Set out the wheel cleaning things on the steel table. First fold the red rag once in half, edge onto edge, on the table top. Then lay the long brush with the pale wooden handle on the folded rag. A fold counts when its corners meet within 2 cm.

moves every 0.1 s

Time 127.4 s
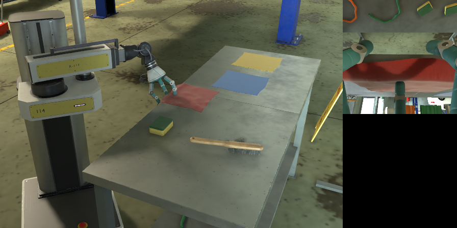C529 R495698662545586475578476558083t500450647i543525647m457525647e445645666

R500503500
R500500500
hold
hold
hold
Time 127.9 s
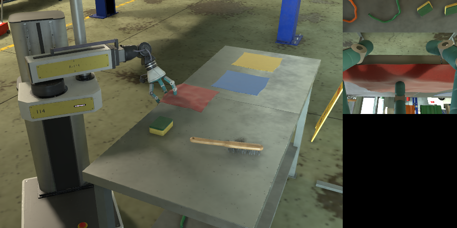C529 R495698662545586474578476558084t500450647i543525647m456526646e445645666

Rm501499500
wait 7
R502501499
R503501498m502498501
R504500498
R504500498
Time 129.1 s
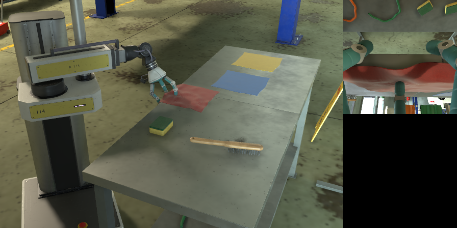C529 R496698661546585474578476558084t500450647i543525647m456525647e446646666

hold
Rm503499500
R501500500
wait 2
R501501499
R503501498m503499500
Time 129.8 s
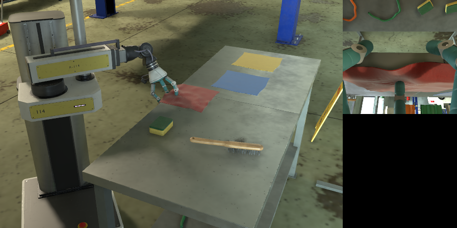C529 R497698661546585474578476558083t500450647i543525647m457525647e446646665

R504501498
R503501499
R502501499
hold
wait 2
R500500500
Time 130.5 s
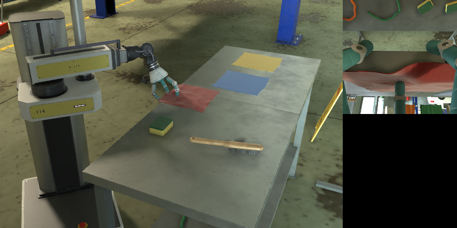C529 R498698660546585474578476558083t500450647i543525647m457525646e447646665

R500497500e502496499
R501496500m502500500e503495499
Rm500501500e502496499
R500500500500500501500m498501500
hold
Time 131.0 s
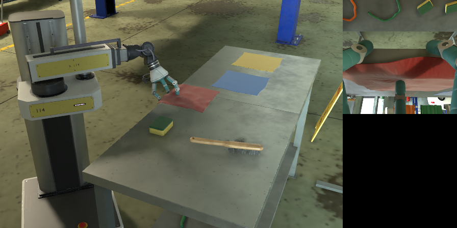C529 R498697660545586475578476558082t500450647i543525647m458525647e448644665

hold
hold
R501499499
R503499498
R504500498
R504500498
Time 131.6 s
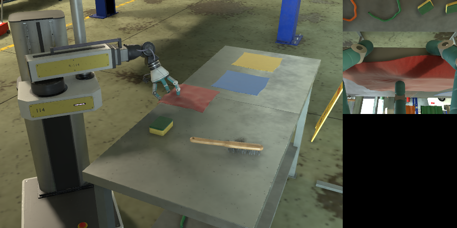C529 R499697660544586475578477558083t500450647i543525647m457525647e449644664

R503500498
R503500498
hold
R501500500
hold
hold
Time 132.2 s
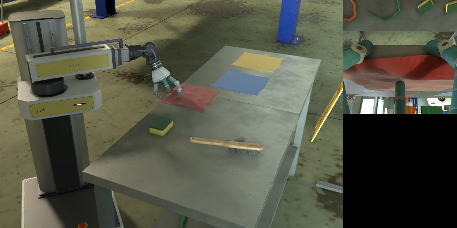C529 R501697659544586475578477558083t500450647i543525647m457525647e450644664

R500499500
R500494500e499495500
R500487500e500487499
R500483500e500483499
R500485500e500485499
R500492500e499492499
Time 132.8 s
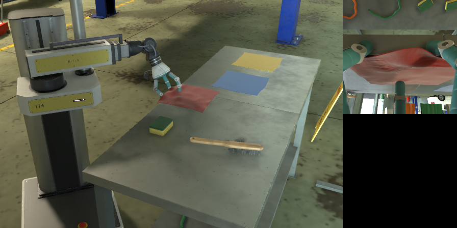C529 R501691659544586475578477558083t500450647i543525647m457525647e450638664

hold
hold
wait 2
R499499500t500503500i498499500m502498500
Rt500507499i491495499m509495499
R499500500t500515497i481489496m519489496
